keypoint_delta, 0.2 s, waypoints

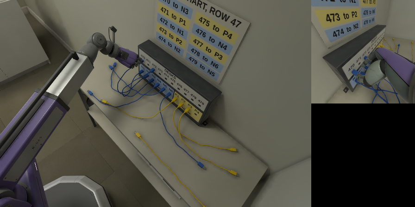R -60 678 740, 32 76 56, 86 2 -51, 9, tips 15 28 122, 15 68 123, 6 36 87, -9 32 79, -18 32 70. Base. Camera 873, 4 82 56, 100 -5 0

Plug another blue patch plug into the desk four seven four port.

R477528547474499506471498520t500503499i500501500m500500500r500500499l500500501 B500500500
